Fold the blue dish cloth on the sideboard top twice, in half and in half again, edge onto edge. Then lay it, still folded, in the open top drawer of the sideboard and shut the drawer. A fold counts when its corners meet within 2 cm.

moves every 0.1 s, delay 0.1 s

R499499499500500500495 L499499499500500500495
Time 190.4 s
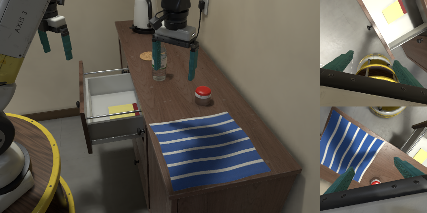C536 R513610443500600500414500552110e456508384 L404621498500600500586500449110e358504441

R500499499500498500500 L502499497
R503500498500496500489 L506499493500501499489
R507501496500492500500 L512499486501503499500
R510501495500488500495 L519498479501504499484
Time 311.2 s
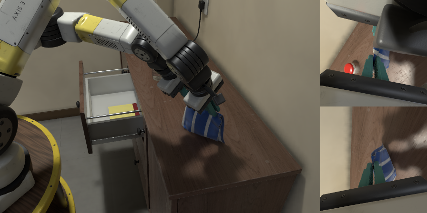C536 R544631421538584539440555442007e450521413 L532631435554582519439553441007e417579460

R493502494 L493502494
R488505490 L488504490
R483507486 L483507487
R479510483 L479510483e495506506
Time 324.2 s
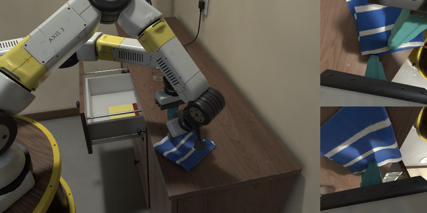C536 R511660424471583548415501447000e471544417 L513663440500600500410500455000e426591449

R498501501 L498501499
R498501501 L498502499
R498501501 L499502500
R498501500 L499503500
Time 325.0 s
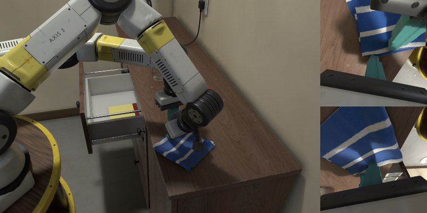C536 R510662424471583548415501447000e471544417 L513663440500600500410500456000e426591449

R491502493
R490502491
R490503491
R491503492
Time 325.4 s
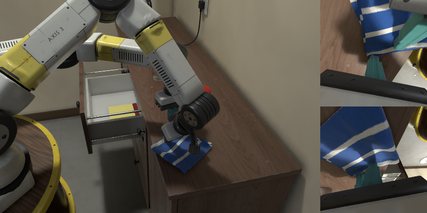C536 R507662422471582549415501448000e471543417 L513663440500600500410500456000e426591449

R492504494
R494504496
hold
R496504497
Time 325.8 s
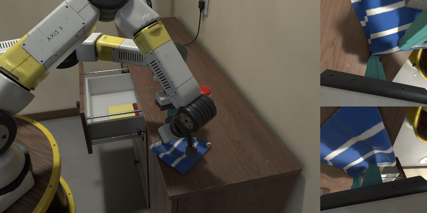C536 R506662420471582549415502448000e471543416 L513663440500600500410500456000e426591449

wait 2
R497501497 L499500500
R498497497499500500511 L499499500500500500511
R502491494499500500500 L498494500
R508485491498499500527 L497488499500499499527
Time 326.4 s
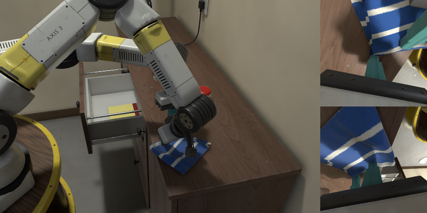C536 R505661419471583549415501448000e470541415 L513663440500600500410499456000e426590449

R517482486496497498500 L497483497499497499500
R525483482494496496521 L496482495498496498523
R532487479491495494500 L495482492496494497500
R537489478489493492506e502509506 L494483491495493497506
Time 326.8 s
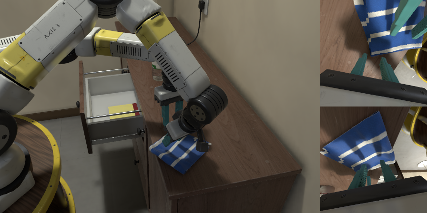C536 R515654413473587541417501444042e471540414 L512656438502600498413501451042e423586453

R537490479488492492500 L494485492495493497500
R533491481489493493500 L495486491495493497500
R525493486492495494500 L495490493496495498500e494502508
R515496491495497496500 L496493495498497499500e496504505
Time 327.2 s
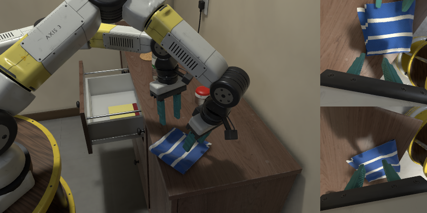C536 R531650404479595523424499435048e472544415 L511650434507599491418501442048e419585459

R507498495 L497497498499498499500
hold
L499499500
hold
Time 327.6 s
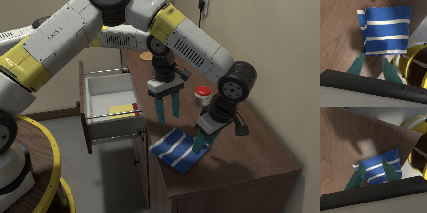C536 R534650402481596520425499434048e473544415 L510649434509599490420501440048e418585459

R498499500 L498499499
R495499497499499499500 L496500494500499500500
R490500494498498498503 L493501487500497500503
R483502490497496496500 L489503478500495500500
